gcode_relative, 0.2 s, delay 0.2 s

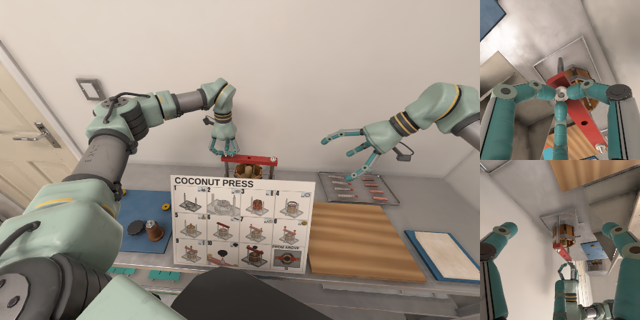R 629 -64 284, 0 56 -83, -86 42 28, 130, tips 0 -73 147, 63 36 147, -63 36 147. L 577 331 200, 0 0 -100, 95 31 0, 17, tips 0 19 132, 14 -7 132, -14 -6 132. Base. Head 26 40. Camera 104 38 636, 69 33 -65, 44 -90 0

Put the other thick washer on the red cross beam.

T1 G91 G1 X0.0 Y0.0 Z0.0 A0.0 B0.0 C0.0 S129.3
T2 G91 G1 X0.8 Y0.5 Z-4.2 A0.0 B0.0 C0.0 S2.4
